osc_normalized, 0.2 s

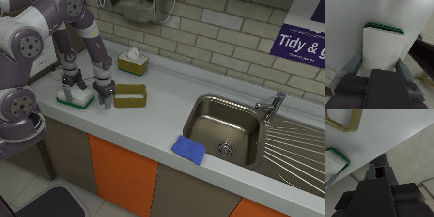R 407 -122 140, 0 1 -100, -3 -100 -1, 29. L 402 137 54, 0 0 -100, -90 -44 0, 94. Base. Camera -36 -782 833, 60 45 -67, 67 -73 11

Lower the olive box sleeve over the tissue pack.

[0.248, 0.023, -0.006, -0.003, 0.002, -0.262, 0.37, -0.002, 0.007, 0.089, 0.000, 0.000, 0.000, -1.00, 0.000, 0.000, 0.000]
